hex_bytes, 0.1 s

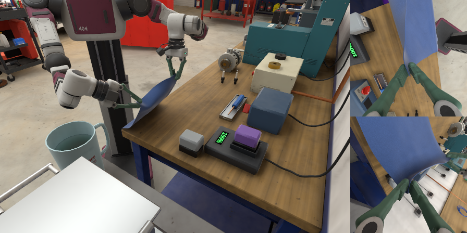R -135 398 626, 80 53 28, 39 -81 44, 2. L 4 381 810, -2 99 -12, -84 5 54, 2. Camera 1453, 0 59 81, 100 0 0

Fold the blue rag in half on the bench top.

800800800800800800FFF800800800800800800FED
